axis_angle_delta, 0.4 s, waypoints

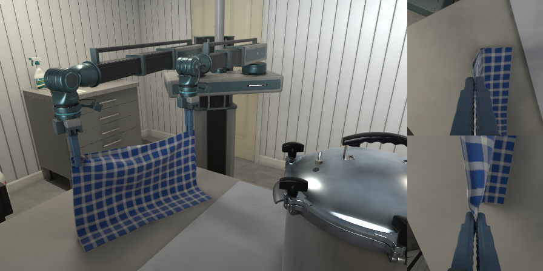R 720 -617 234, 0 0 -100, 89 46 0, 3. L 535 -259 235, 0 -1 -100, 89 46 0, 2. Camera 1536 -403 597, -92 18 -35, 20 98 -1

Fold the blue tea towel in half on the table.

right position: 0.0 0.0 -4.4; gripper: 0.7
left position: 0.0 0.0 -4.4; rotation: -0.47 0.88 0.02 0.1; gripper: 0.2
